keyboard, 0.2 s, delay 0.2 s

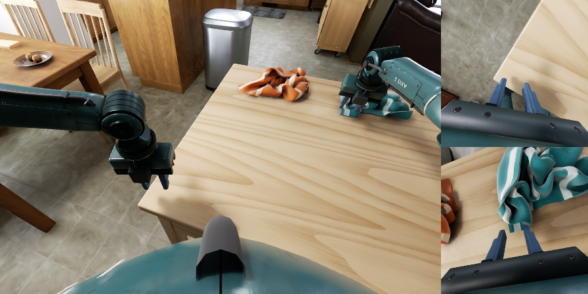R 435 437 579, 16 92 35, 91 0 -42, 36. L -150 420 265, 0 100 4, 100 0 0, 34. Base. Head 0 48. Camera 1281, 0 74 67, 100 0 0

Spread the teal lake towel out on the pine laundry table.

R> d1 f5 w2 i1 l1
